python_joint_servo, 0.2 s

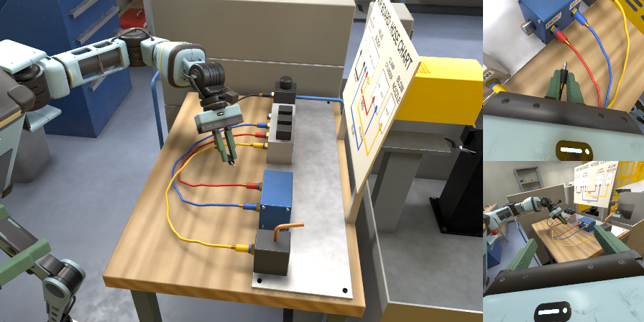R joints 72 28 -6 125 -84 69 -20, 471 -106 259, 22 97 -7, 97 -22 6, 110. L joints 119 78 -83 103 -78 55 -19, 571 384 78, 49 -42 -77, -64 -77 1, 13. Torso joints 293. Base. Camera 920 -319 700, -32 71 -63, 91 41 1
right.servo_j([1.264, 0.482, -0.107, 2.182, -1.468, 1.212, -0.352])
right.gripper.move(0.110)
left.servo_j([2.083, 1.369, -1.440, 1.801, -1.359, 0.953, -0.329])
left.gripper.move(0.013)
torso.move(0.293)
base.move(0.000, 0.000, 0.000)

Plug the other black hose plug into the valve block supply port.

right.servo_j([1.264, 0.482, -0.107, 2.182, -1.469, 1.212, -0.351])
left.servo_j([2.100, 1.443, -1.418, 1.835, -1.432, 0.967, -0.181])
left.gripper.move(0.000)
